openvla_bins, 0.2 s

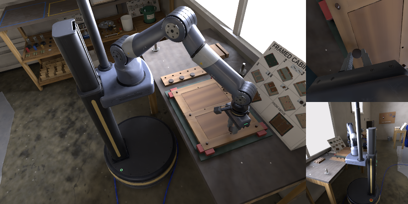R 353 117 896, 10 66 74, -31 -69 66, 28. Base. Camera 846, -10 -67 -74

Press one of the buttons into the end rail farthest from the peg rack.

128 129 128 128 128 128 1 128 128 128
